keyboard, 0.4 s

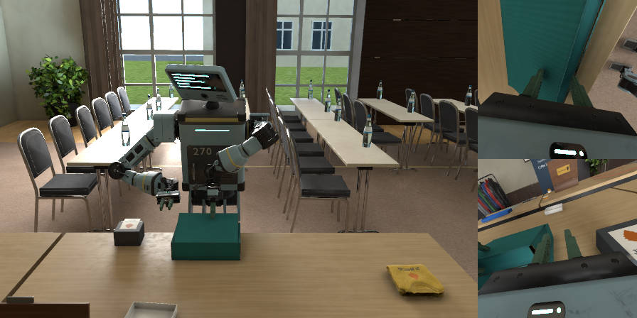R -344 788 1813, 0 13 -99, -100 7 1, 28. L -116 812 1777, 0 92 -40, -1 40 92, 51. Base. Camera 941, 0 29 96, 100 -1 0

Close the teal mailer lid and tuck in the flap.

L> f4 w5 i2 z23
